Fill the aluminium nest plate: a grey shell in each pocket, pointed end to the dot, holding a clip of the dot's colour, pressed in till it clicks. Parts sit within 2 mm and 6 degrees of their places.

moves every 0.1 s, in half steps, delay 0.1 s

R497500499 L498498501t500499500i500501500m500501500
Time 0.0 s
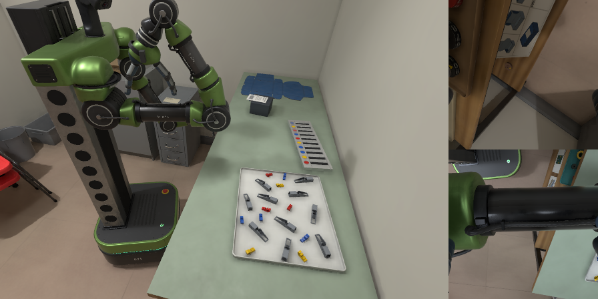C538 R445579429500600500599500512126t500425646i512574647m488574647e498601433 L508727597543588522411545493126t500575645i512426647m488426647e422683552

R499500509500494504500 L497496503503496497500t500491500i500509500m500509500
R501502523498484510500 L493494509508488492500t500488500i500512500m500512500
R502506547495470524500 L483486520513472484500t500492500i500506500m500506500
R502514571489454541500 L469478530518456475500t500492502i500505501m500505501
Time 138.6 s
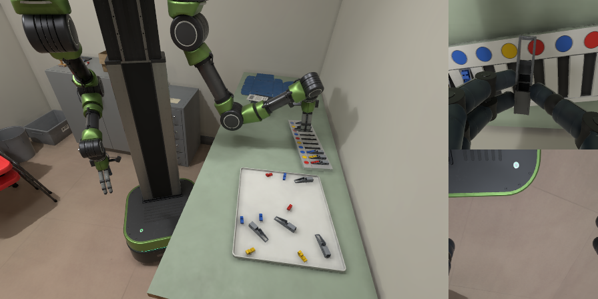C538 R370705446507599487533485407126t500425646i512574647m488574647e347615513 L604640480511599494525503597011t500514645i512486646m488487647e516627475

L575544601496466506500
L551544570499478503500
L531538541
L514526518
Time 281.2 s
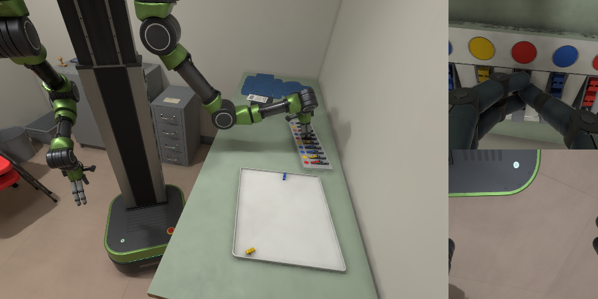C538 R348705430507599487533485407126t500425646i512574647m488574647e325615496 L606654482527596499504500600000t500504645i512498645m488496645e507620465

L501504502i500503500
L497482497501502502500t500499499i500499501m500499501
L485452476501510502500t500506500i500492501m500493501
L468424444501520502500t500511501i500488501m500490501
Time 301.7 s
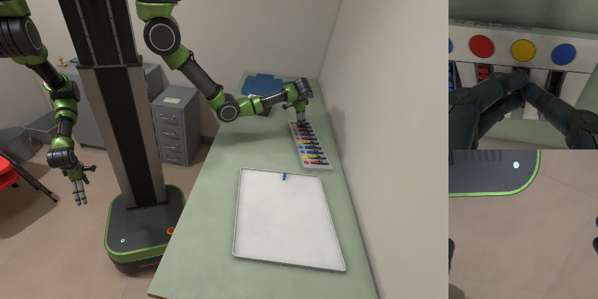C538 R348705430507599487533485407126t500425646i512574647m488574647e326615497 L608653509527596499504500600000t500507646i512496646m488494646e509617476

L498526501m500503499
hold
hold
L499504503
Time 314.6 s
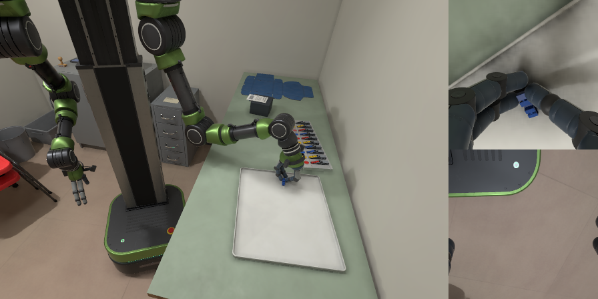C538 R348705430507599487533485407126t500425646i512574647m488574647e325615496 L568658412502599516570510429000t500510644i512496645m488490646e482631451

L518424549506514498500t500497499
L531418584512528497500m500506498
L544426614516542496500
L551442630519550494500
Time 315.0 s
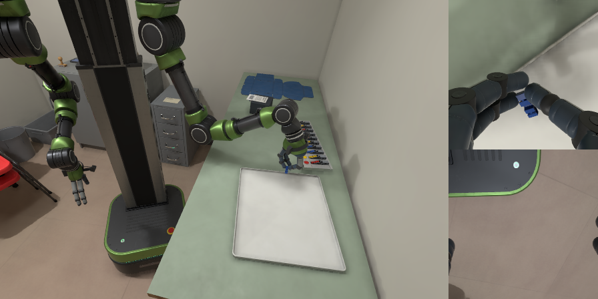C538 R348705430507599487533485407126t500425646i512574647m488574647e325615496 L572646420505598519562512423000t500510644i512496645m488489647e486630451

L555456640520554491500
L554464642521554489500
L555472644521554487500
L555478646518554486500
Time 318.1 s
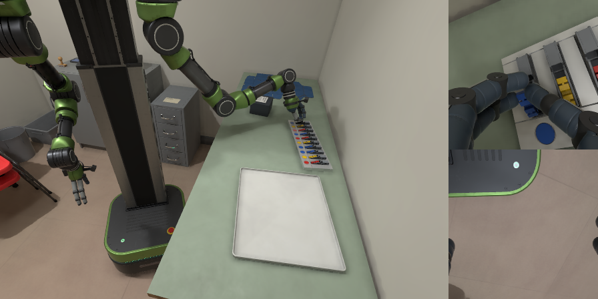C538 R348705430507599486533485407126t500425646i512574647m488574647e326615497 L611649516564575517467547418000t500510644i512496645m488490647e504619488

L498512496509496501500
L500512500506498499500
L499508498
L498504494
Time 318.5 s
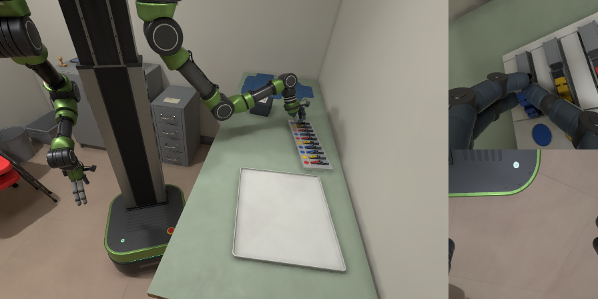C538 R348705430507599487533485407126t500425646i512574647m488574647e326615497 L611651515563573527470554422000t500510644i512496645m488490647e502621485

L497502493497500499500
L497500493492504501500
L497500499481510502500
L500500504475516506500t500498500
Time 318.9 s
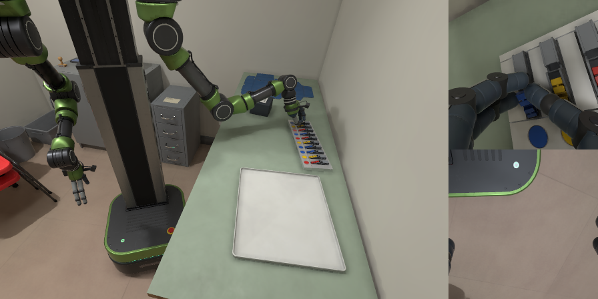C538 R348705430507599487533485407126t500425646i512574647m488574647e326615497 L611652515563573526470554421000t500510644i512496645m488489647e502621484

L504502509475514517500t500500501i500498501m500504498
L508500509478510531500
L511500506487506542500t500499500m500503499
L510500502495502545500t500497499
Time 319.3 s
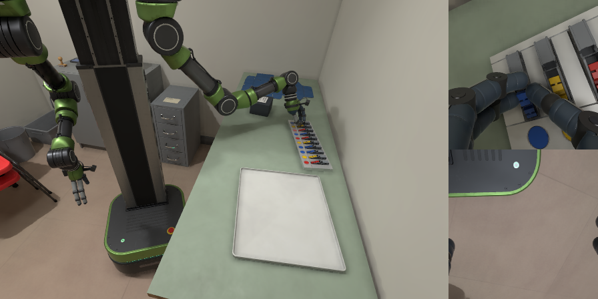C538 R348705430507599486533485407126t500425646i512574647m488574647e326615497 L611653515558581511460540417002t500511645i512495645m488490646e508615490

L506498498499502533500
L501500497502500519500
hold
L499500498501500502500t500496498i500501500m500504499
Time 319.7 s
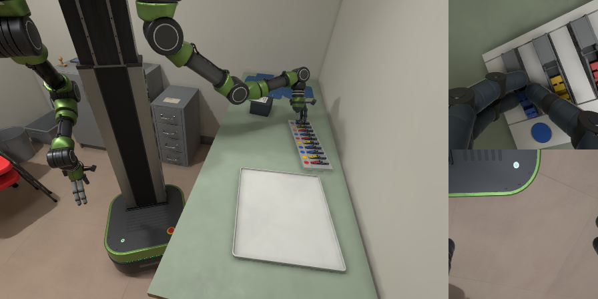C538 R348705430507599487533485407126t500425646i512574647m488574647e326615497 L612653516540591509452529417002t500511645i512495645m488490646e519604493

Li500502500m500505499
Lt500495498
Lt500498499i500501499m500503499
Lt500501500i500499500m500500499
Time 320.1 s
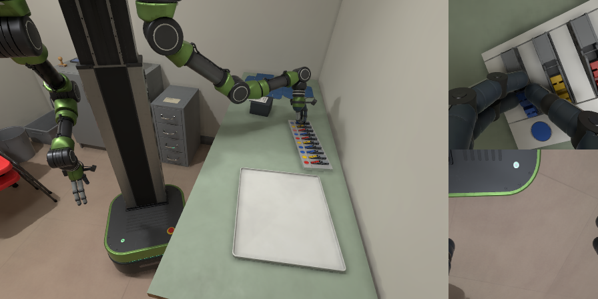C538 R348705430507599486533485407126t500425646i512574647m488574647e326615497 L612653516539592509452529417000t500510645i512496645m488490647e519603493

L499502498t500502500i500497500m500498500
Lt500503500i500495500m500497500
Lt500504500i500494500m500495500
hold
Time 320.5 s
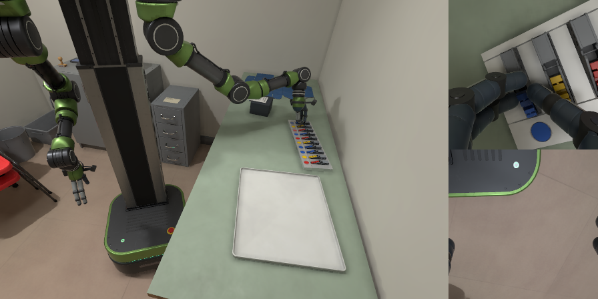C538 R348705430507599486533485407126t500425646i512574647m488574647e326615497 L612653516539592509452529417004t500512645i512494645m488489646e519603493

Li500494501m500498500
L497496499i500495501
L497492499498496501500i500496501
L496482500494488502500
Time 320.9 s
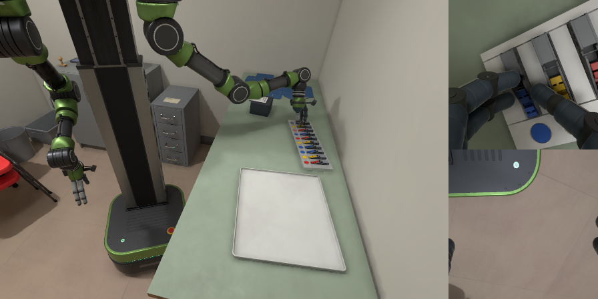C538 R348705430507599486533485407126t500425646i512574647m488574647e326615497 L612653516539592509452529417012t500516645i512488646m488485646e519603493

L494478501487476505500
L489482500482466508500t500501500
L487490499476460510500
L485494500474456511500
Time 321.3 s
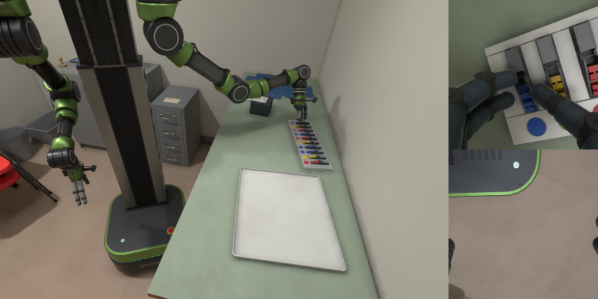C538 R348705430507599486533485407126t500425646i512574647m488574647e326615497 L611651516536593508461522411013t500516645i512486646m488485646e519603494

L486494502474454511500
L486494502474454511500
L487496501480462509500
L491498499487476505500
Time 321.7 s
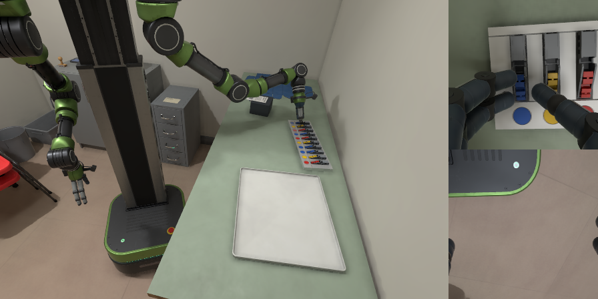C538 R348705430507599486533485407126t500425646i512574647m488574647e326615497 L609650516528596502485507401014t500517645i512486646m488485646e518603496

hold
hold
hold
hold
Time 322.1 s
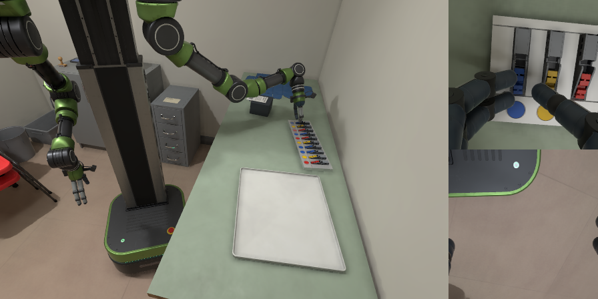C538 R348705430507599486533485407126t500425646i512574647m488574647e326615497 L608650516526597499495501400014t500517645i512486646m488485646e517604497

L500498500499500498500t500496500i500504500m500504500
L501498502
L501504502t500496500
L500512500t500496500i500504500m500504500
L499520498t500496500i500504500m500504500
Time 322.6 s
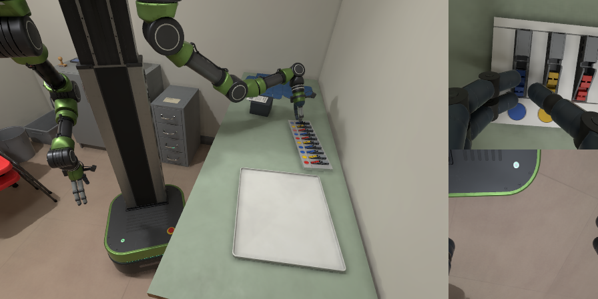C538 R348705430507599486533485407126t500425646i512574647m488574647e326615497 L608650516527596499496500400007t500513645i512489646m488489646e517604497

L499522498t500496500i500504500m500504500
L499524498t500496500i500504500m500504500
L497522499t500496500i500504500m500504500
L497524497t500498499i500501500m500501500
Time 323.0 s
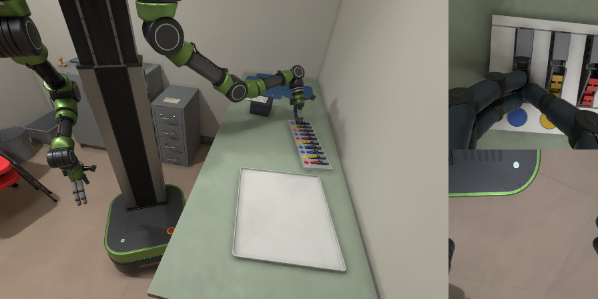C538 R348705430507599486533485407126t500425646i512574647m488574647e326615497 L609653517527596499496500400000t500508645i512495646m488494646e517604497

Lt500495498i500502500m500502500
Lt500494498i500502500m500502500
Lt500495498i500502500
Lt500496498i500501500
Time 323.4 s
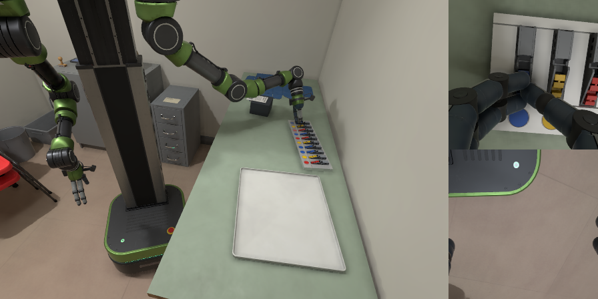C538 R348705430507599486533485407126t500425646i512574647m488574647e325615496 L608654517527596499496501400000t500506645i512497645m488497644e517604497

hold
Lm500500501
L500518496
L500512496t500499499i500498501m500497501
L500498496t500510501i500487503m500487503
L500474496501502497500t500522502i500479503m500479503
L497440497506502489500t500524501i500474502m500474502
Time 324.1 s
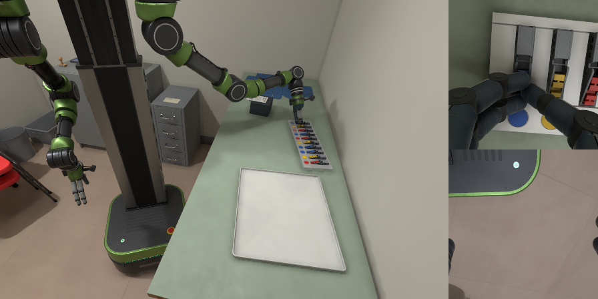C538 R348705430507599486533485407126t500425646i512574647m488574647e325615496 L608654516527596499495500400000t500508644i512496644m488496644e517604497

L491410499512502477500i500478501m500478501
L480392500517500469500i500488500m500488500
L471390499519500464500t500503500m500495500
L464392502521500463500
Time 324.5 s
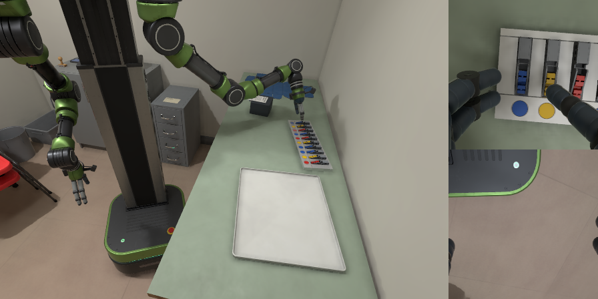C538 R349705430507599486533485407126t500425646i512574647m488574647e326615497 L608642517537593504495507400044t500531646i512470647m488470647e513609495

L460400504519500464500
L459410506516502467500
L461426506515502474500
L469446504511500480500
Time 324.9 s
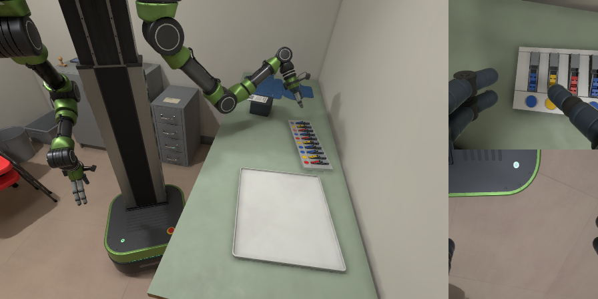C538 R348705430507599486533485407126t500425646i512574647m488574647e326615497 L602625517555582514498519402046t500532646i512469647m488469647e504617492

L479468502506500489500
L489484500
hold
hold
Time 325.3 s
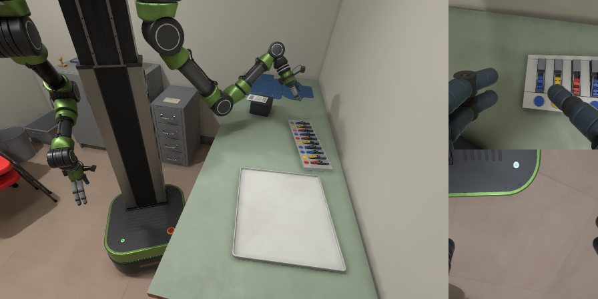C538 R348705430507599486533485407126t500425646i512574647m488574647e326615497 L599617518563576518499524403046t500532646i512469647m488469647e501619492

hold
hold
hold
hold
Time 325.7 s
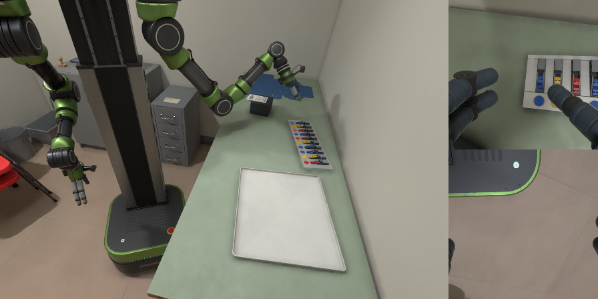C538 R348705430507599486533485407126t500425646i512574647m488574647e326615497 L598617518562576518499523403046t500532646i512469647m488469647e501619492

hold
hold
hold
hold
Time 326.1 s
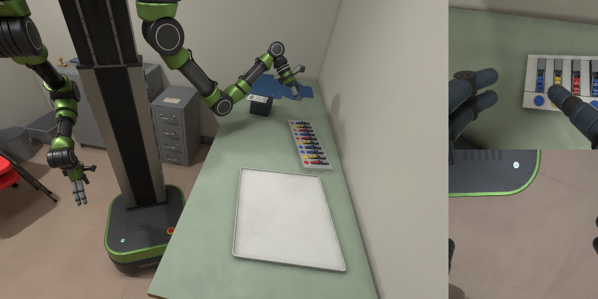C538 R348705430507599486533485407126t500425646i512574647m488574647e326615497 L598617518562576518499523403046t500532646i512469647m488469647e501619492

done
